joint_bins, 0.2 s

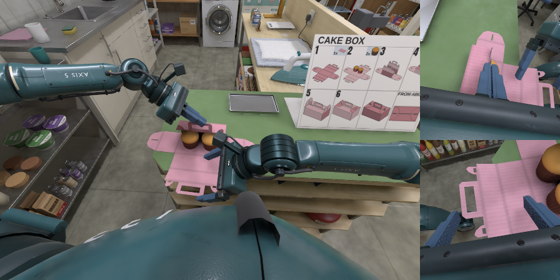R joints 74 31 -97 123 -116 42 1, 321 71 920, 3 69 -72, 99 7 11, 110. L joints 92 57 -103 105 -49 44 -60, 458 113 987, 6 -77 -64, -100 -7 0, 0. Torso joints 404. Base. Head 12 49. Camera 105 15 1328, 64 13 -76, 20 -98 0

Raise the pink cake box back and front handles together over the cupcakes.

125 129 128 130 116 128 131 254 128 128 128 128 128 128 128 0 128 128 128 128 128 128
